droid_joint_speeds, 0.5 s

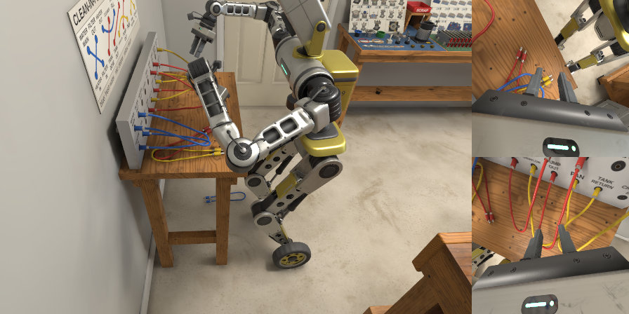R joints 71 97 -62 112 104 -67 -16, 407 -410 988, 45 26 -85, 50 -87 0, 31. L joints 71 25 -56 106 104 -103 -52, 340 28 982, -33 -34 -88, -71 70 0, 32. Torso joints 355. Base. Camera 442 920 1590, -14 -71 -69, -99 15 4

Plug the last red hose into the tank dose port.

[0.00, 0.00, 0.00, 0.00, 0.00, 0.00, 0.00, 0.71, 0.04, -0.12, -0.24, -0.23, -0.08, 0.14, -0.21, 0.71, 0.001, 0.000, 0.000, 0.000]
